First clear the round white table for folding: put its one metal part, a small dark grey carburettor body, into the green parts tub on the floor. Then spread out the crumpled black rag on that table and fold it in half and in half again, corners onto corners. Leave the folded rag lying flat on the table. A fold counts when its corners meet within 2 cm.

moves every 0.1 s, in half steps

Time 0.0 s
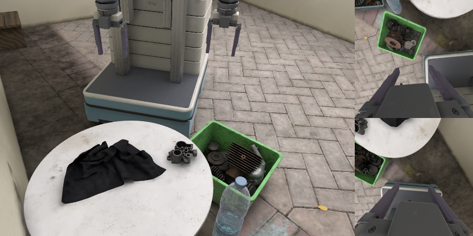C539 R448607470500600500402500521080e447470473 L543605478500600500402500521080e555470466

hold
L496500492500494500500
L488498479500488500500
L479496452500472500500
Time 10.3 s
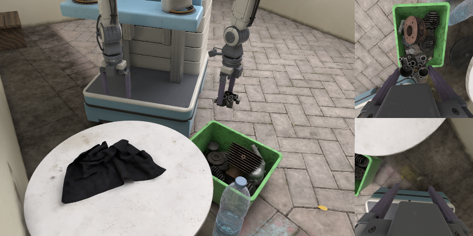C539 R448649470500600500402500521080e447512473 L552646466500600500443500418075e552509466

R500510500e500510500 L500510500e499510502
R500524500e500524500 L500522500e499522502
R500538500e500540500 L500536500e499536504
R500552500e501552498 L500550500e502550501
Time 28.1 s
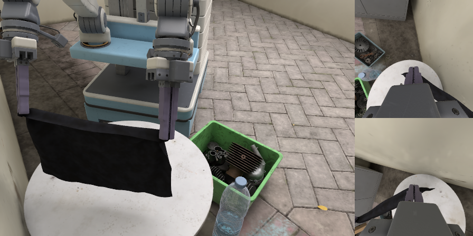C539 R424589361503581442435546561002e418549471 L499589345498584446416469455002e503548452

R500556519514500503500 L504558518511500500500
R503568539521500501500 L508570537517500500500
R512580562529500502500 L515578560526500498500
R515586577534500501500 L518586576532500499500
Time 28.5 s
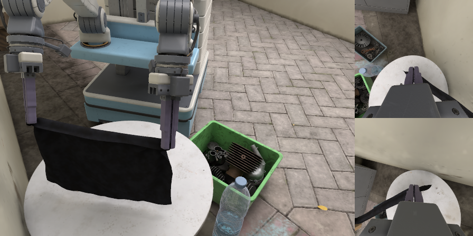C539 R424599366503586450435540565002e418548471 L500599350498588453416473452002e503547453

R518590587537500502500 L519590585537500498500
R520590589540500501500 L520592589537500498500
R520590589540500501500 L519592591537500498500
R519592591542500502500 L521590592537500498500
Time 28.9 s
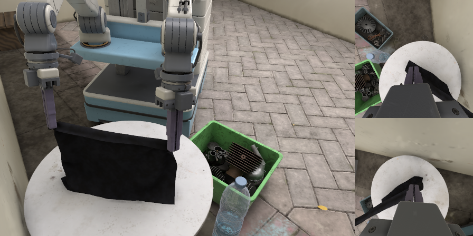C539 R427614380502595469434525571002e420547473 L503614364499596471416484448002e504545455

R519592591542500502500 L521592592537500498500
R521590592540500501500 L520590589537500498500
R520586589535500502500 L520588589532500499500
R518582587531500502500 L518584587528500499500
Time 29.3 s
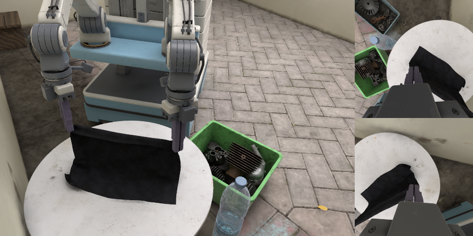C539 R430629395501600490434508575002e422548472 L506629378500600491416495446002e506545455

R517578580521500501500 L518576581519500500500
R516572575513500500500 L516572575513500500500
R515568571 L515566571
R516564569 L516566569
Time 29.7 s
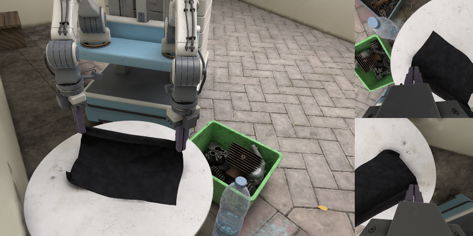C539 R433641407500600500434501575002e423546473 L509641391500600500416499446002e507543456

R514564569 L514562569
R515560567 L515562567
R512552562 L512552562
R513544555 L513544555
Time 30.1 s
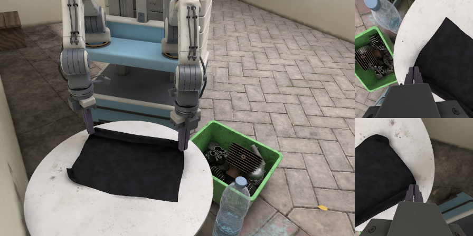C539 R435651418500600500434500575002e425544476 L511651402500600500416500446002e508541459

R509532548 L509534546
R509524541 L510524539
R507518530 L507516530
R505512521 L505510521
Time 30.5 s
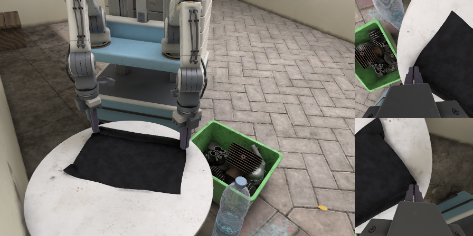C539 R437656425500600500434500575002e426542478 L513656409500600500416500446002e509540460

R502506511 L502506511
hold
hold
hold
R499492497 L500494500
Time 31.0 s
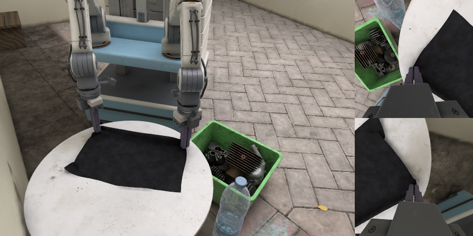C539 R437657427500600500434500575002e426542478 L513657410500600500416500446002e509539460

R498482493 L499484497
R498464489 L498466493
R496448482502498501500 L498452489
R494434475 L496440482
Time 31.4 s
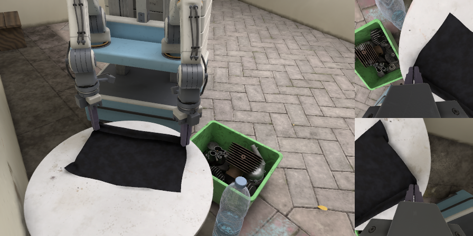C539 R437652425500600500434500575002e426540479 L513653409500600500416500446002e509538462

R494426464502496501500 L494434475
R491420452500494500500 L493430466500498500500
R489418441500492500500 L492430457
R485428433500492500500 L491438448
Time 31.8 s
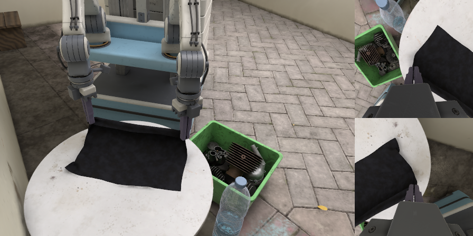C539 R436640418500600500432500573002e424539480 L512642404500600500416500445002e508536464

R485446427500492500500 L488452443500498500500
R484474425499490502500 L488476438500496500500
R485500423499490502500 L487496434
R485524423500490500500 L485518433500496500500
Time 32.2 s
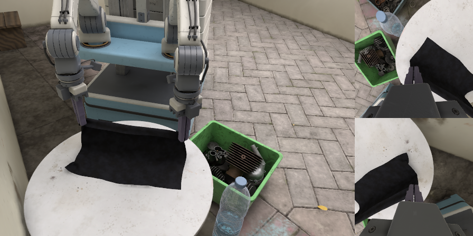C539 R433633406500600500428500570002e423545474 L510636395500600500417500444002e507539460

R486540425500490500500 L487532434
R488554432 L488546438
R489564439498492499500 L490556444500498500500
R489568447 L490560450
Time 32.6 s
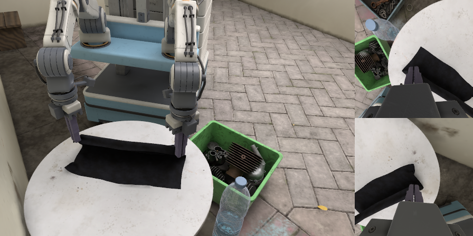C539 R431641395500600501425499566002e423559465 L508642384500600500418500443002e507549451

R491566454498496499500 L490560456
R492558463 L493552466498498499500
R493550470499498502500 L494544475
R496538480 L496532482
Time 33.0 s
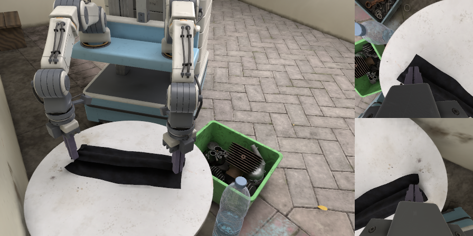C539 R430651388500600500424500565002e422571459 L507651378500600500419500442002e506558445

R498526487 L498524489
R498514493
hold
hold
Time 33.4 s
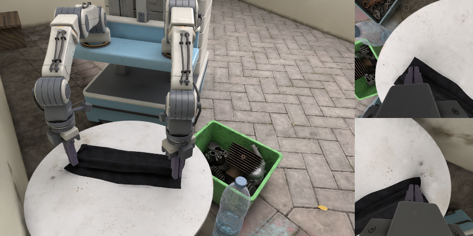C539 R430654386500600500423499564002e422575458 L506654377500600500419500442002e506561444

L500500500
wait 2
R501488503498494499500 L499490502498500499500
R501476504494486500500 L501476504494502500500
R500452511487472500500 L502452507487504500500
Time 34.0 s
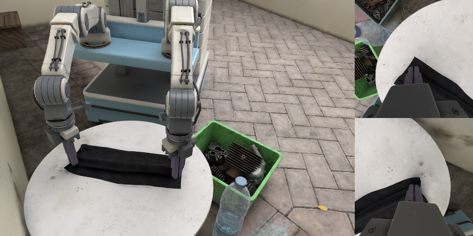C539 R430653387500600499422500562002e422573458 L506653377500600499419499442002e506559445

R500432517482460502500 L503432510484506499500
R501416522478450503500 L502416511479506499500
R501408522477446505500 L502408511477506498500
R500404517477444507500 L501404504477506498500
